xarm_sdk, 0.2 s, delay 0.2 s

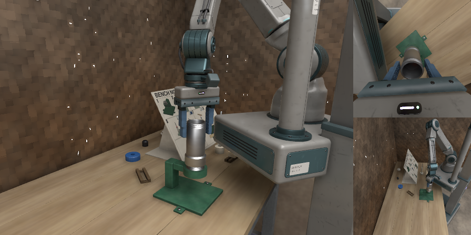R 79 317 200, 1 0 -100, -9 100 0, 66. Base. Camera -492 561 390, 92 -30 -24, -31 -95 0
arm.set_servo_cartesian([79.1, 317.4, 200.4, -180.0, 0.3, -174.7])
arm.set_gripper_position(509)
base.move(0.0, 0.0, 0.0)

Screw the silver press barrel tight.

arm.set_servo_cartesian([79.0, 317.4, 200.2, -179.8, 0.0, -123.7])
base.move(0.1, 0.0, 0.0)
